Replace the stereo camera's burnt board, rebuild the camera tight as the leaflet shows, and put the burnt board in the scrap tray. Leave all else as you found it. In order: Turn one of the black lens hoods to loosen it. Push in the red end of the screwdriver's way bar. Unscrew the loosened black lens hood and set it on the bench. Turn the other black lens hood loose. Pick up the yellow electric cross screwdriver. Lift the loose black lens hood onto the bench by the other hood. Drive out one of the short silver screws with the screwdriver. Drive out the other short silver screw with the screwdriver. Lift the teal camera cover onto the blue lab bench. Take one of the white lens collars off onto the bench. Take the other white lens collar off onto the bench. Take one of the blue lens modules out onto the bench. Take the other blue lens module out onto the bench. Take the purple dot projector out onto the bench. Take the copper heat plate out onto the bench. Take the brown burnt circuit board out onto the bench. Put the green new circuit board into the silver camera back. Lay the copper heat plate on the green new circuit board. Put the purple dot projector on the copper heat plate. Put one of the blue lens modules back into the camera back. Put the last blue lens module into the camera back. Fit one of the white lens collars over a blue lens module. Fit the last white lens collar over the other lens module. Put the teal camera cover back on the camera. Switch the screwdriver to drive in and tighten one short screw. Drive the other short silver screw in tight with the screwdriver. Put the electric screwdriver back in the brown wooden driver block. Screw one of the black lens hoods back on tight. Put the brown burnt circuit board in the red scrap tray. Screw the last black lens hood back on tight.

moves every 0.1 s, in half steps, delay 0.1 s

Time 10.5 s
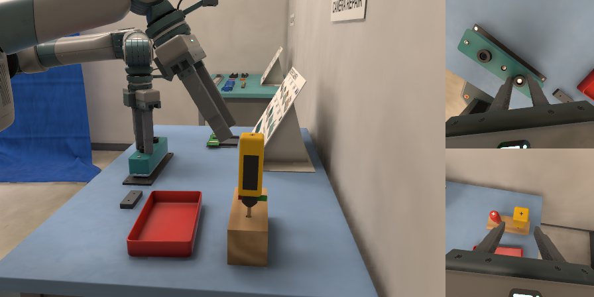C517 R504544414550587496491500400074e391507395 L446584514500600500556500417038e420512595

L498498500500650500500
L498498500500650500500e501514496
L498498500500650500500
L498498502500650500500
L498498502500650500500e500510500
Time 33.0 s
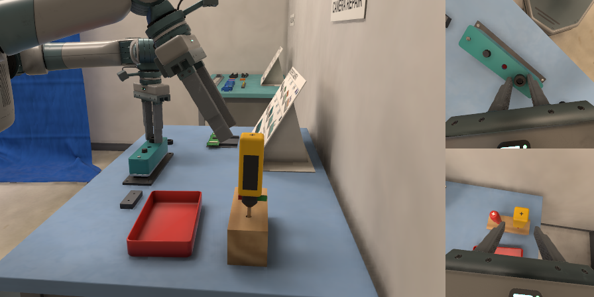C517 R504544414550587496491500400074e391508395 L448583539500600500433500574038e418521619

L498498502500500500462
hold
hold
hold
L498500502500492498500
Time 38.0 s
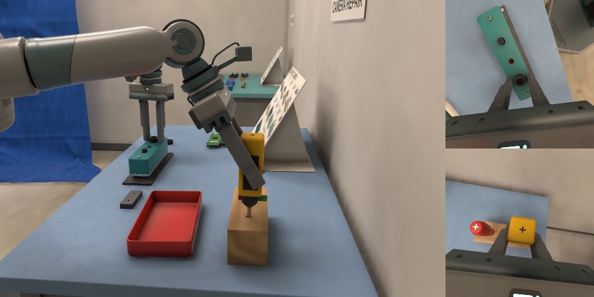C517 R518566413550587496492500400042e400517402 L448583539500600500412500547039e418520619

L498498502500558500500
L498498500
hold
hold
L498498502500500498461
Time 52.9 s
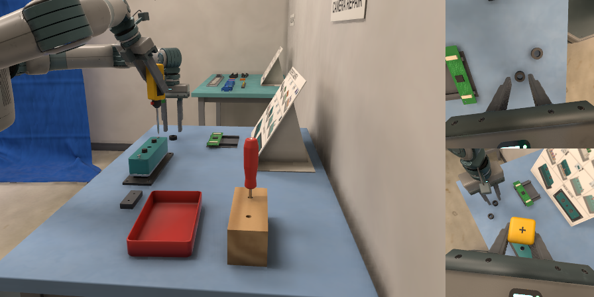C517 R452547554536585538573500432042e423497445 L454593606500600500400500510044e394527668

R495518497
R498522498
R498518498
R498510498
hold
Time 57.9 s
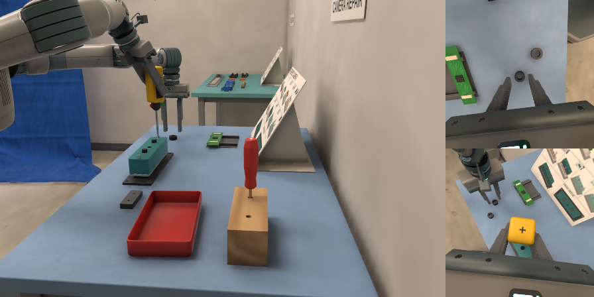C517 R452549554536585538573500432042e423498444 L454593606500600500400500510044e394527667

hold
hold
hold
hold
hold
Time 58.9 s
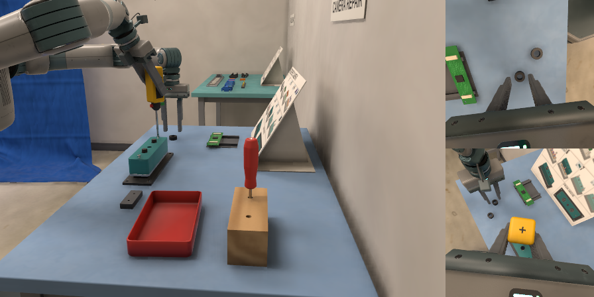C517 R452549554536585538573500432042e423498444 L454593606500600500400500510044e394527667

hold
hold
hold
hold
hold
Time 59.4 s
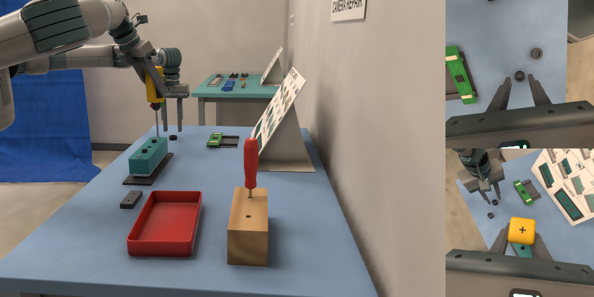C517 R452549554536585538573500432042e423498444 L454593606500600500400500510044e394527667

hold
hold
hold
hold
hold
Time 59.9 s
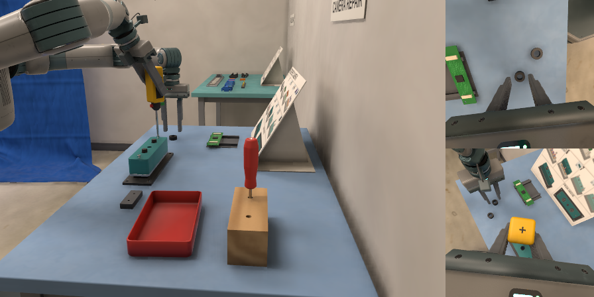C517 R452549554536585538573500432042e423498444 L454593606500600500400500510044e394527667

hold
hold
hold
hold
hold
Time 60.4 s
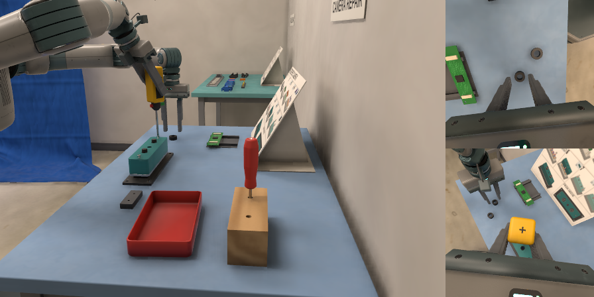C517 R452549554536585538573500432042e423498444 L454593606500600500400500510044e394527667

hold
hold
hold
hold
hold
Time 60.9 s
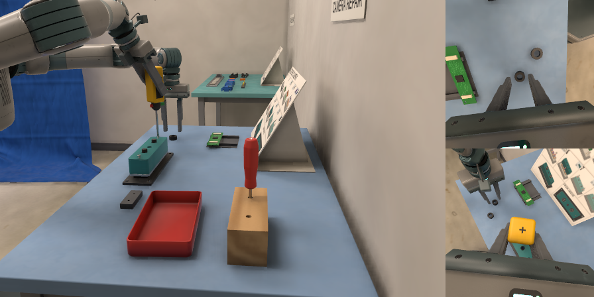C517 R452549554536585538573500432042e423498444 L454593606500600500400500510044e394527667

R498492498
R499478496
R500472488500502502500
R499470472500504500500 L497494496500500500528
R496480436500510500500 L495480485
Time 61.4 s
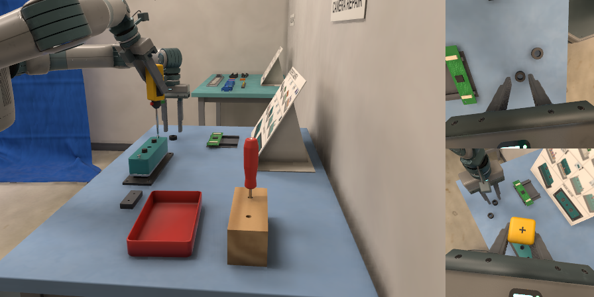C517 R452546553535586538573500431042e422497444 L454593606500600500400500510045e394527667

R497488399500514500500 L494464467
R497494368500518500500 L493440440
R498496352500520500500e443514381 L492422416
R497498344500522500500e432514379 L490420396
R499498343500522500500e424514380 L488434382
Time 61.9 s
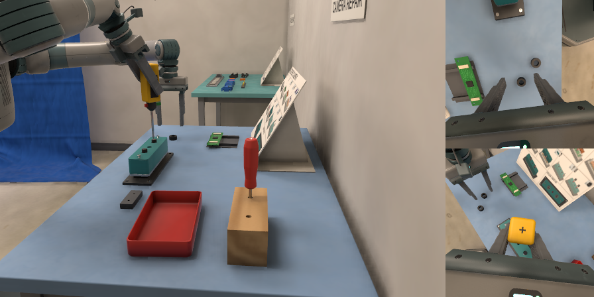C517 R452545531540585534565500424042e415498428 L453584597500600500400500510072e398523664

R499498343500522500500 L486458372
R499498343498522500500 L487478366
R497498344498524502500 L486492362e554490400
R497498344498524500500 L486496362
R497496346500524500500 L486498362
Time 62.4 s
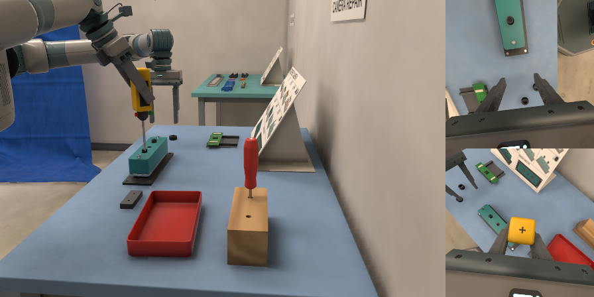C517 R452545500544585528553500415042e399502404 L451577571500600500400500510072e408518647

R497496346500522500500e400530415 L486498362
R497496346500522500500e400532423 L486498362
R497496346498522500500e401530431 L484500363
R497496346498522500500e403532439 L485500368
R497496346498524500500e406534446 L487498378
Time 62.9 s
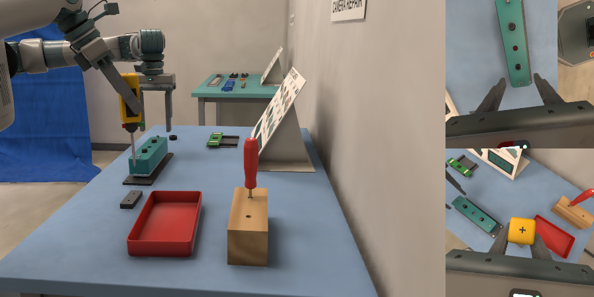C517 R452545468548585521539501408042e378508386 L448577543500600500400500510072e417517624

R497496346498524500500e410532454 L490498404
R496496348498524500500e413530459 L491498432
R496496350500522500500 L493498463
R496498360500520500500
R497500387500518500500
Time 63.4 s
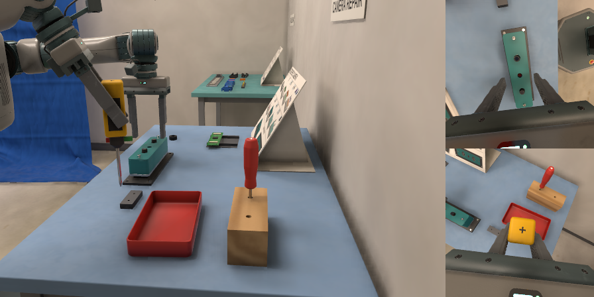C517 R452545437550586513524501403042e360515377 L447577526500600500400500510072e420516607

R497502417498514498500
R497500454
hold
L498498502
hold
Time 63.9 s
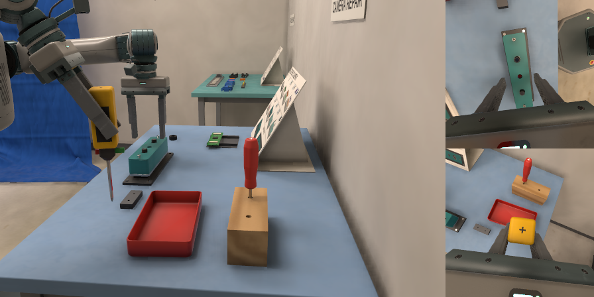C517 R452546424551585509517500401042e351518374 L447577526500600500400500510072e420516607

hold
hold
hold
L496498503
R497494505
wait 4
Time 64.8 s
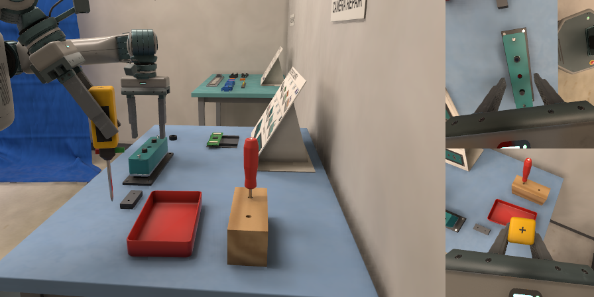C517 R452546424551585509517500401042e351518374 L447577526500600500400500510072e420516607

L498514502
L497534505
L497554505
L499564504
L498556502
L498542502
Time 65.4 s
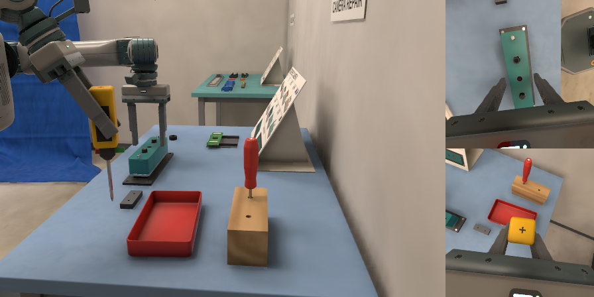C517 R452546424551585509517500401042e351518374 L447584527500600500400500510072e420521608

L498522500
hold
hold
hold
L498498502500500500460
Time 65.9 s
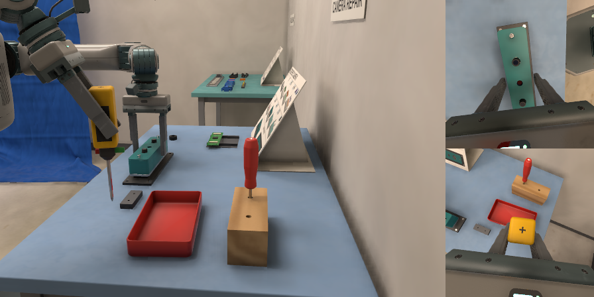C517 R452546424551585509517500401042e351518374 L447590526500600500400500510072e420524608

L498498502500500500460
L498498502500500500460
L498498502500500500490
L496496503500500500490
L496496503500500500490
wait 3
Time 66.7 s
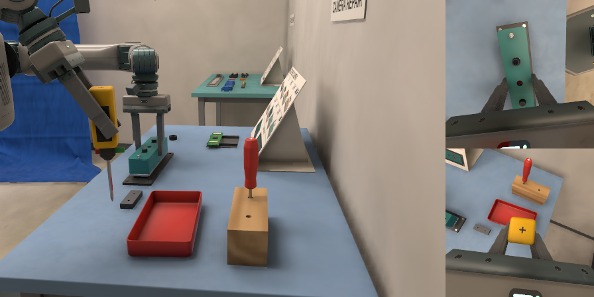C517 R452546424551585509517500401042e351518374 L447590527500600500400500510056e420524608

L498498500
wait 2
L498478502
L498456502
L498418502e499448494
L496392503
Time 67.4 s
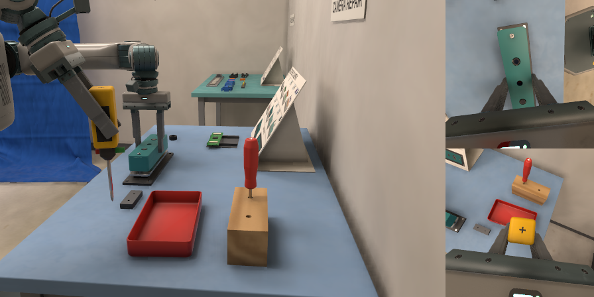C517 R452546424551585509517500401042e351518374 L447587527500600500400500510056e420523608

L500390510
L503410524
L511446557
L519472590
L527490619
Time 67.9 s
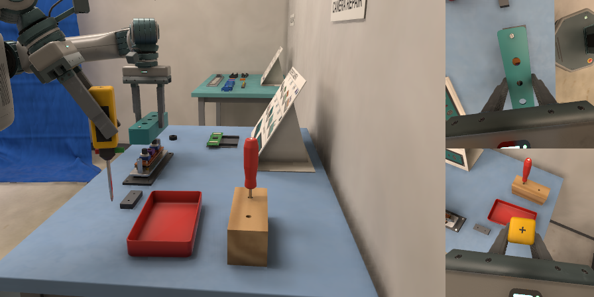C517 R452546424551585509517500401042e351518374 L448570531500600500400500510056e419512610

L530494635e477502604
L531496643e473502605
L531496645e470502599
L532496647e467506596
L532500647e465508592
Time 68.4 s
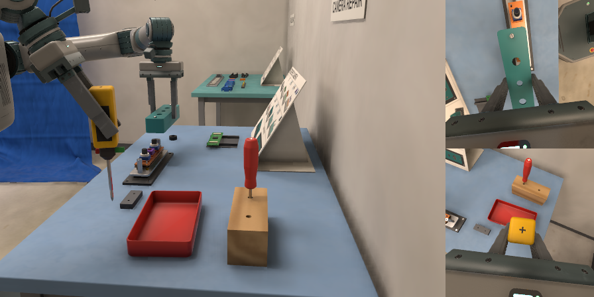C517 R452546424551585509517500401042e351518374 L455569558500600500401500510056e415513630

L532508645e462512589
L531522643e461518583
L529546633
L527568623
L526586615
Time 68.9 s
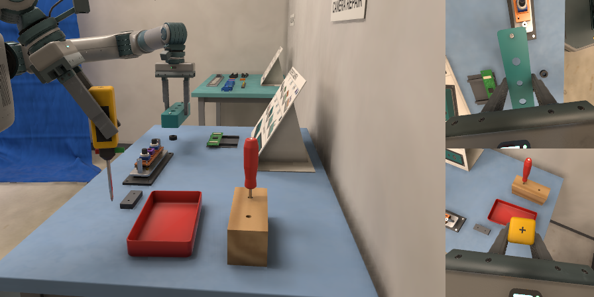C517 R452546424551585509517500401042e351519374 L462574586499600499401499510056e407516649

L525592611
L521590602
L516582586
L511564559
L506544531
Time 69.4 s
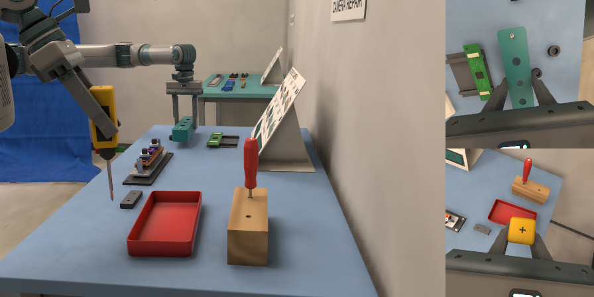C517 R452546424551585509517500401042e351519374 L467592606499600500401499510056e401526659

L500524512e500506500
L499508504e502498498
hold
hold
hold
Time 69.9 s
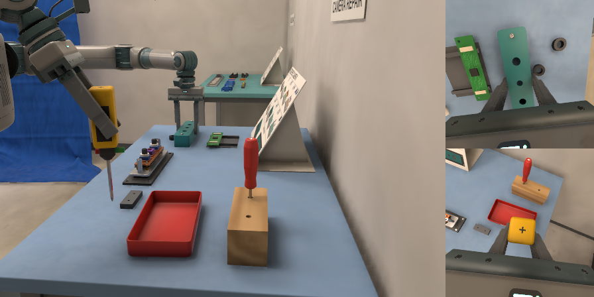C517 R452546424551585509517500401042e351518374 L467596608500600500401500510056e400528661

L498498502500500500516
hold
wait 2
L498496500
L498480500
L498458500
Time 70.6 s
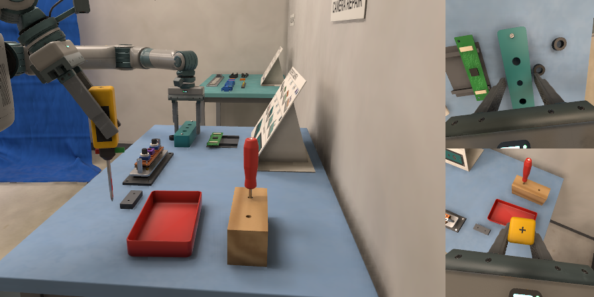C517 R452546424551585509517500401042e351518374 L467596609500600500401500510072e400528661

L495426497
L491406487
L486414460
L478436429500500500468
L468466396e530480454
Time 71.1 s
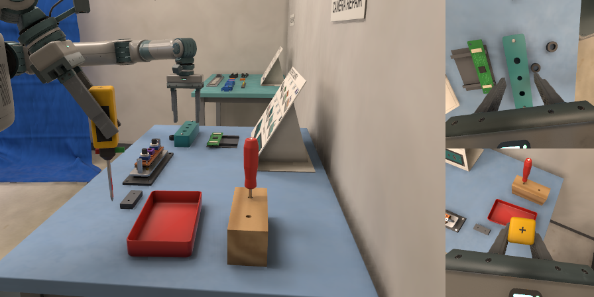C517 R452546424551585509517500401042e351518374 L467583606500600500400500510072e400522660

L464484375
L460494363
L459496359
L459498359
L457498360e541496415
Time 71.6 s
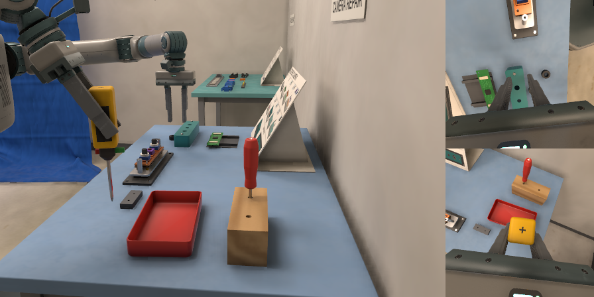C517 R452546424551585509517500401042e351519374 L460579582500600500400500510040e407519649

L459498359
L459498359
L460500363
L461502371
L468506398
